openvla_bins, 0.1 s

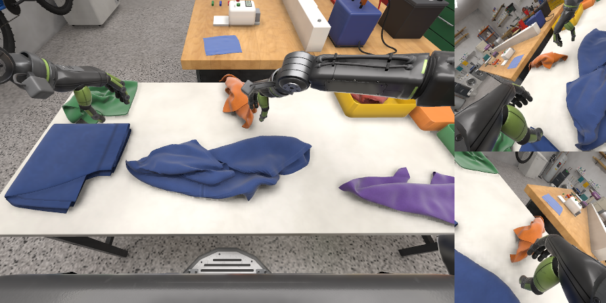R 97 -129 617, 1 58 81, -34 -76 55, 45, tips 15 17 124, 21 77 125, 4 77 125, -12 78 122, -27 79 109. L -294 -111 493, 6 51 86, -57 73 -39, 60, tips 15 -9 124, 21 -84 125, 4 -84 125, -13 -85 122, -27 -86 110. Base. Head 0 55. Camera 539, 0 -57 -82

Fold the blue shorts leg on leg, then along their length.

122 126 138 128 128 128 120 128 128 128 128 128 128 128 128 128 128 128 128 128 128 128 128 128 128 128 128 128 160 128 128 128 128 128 128 128 128 128 128 128 128 128 128 128 128 128 128 128 128
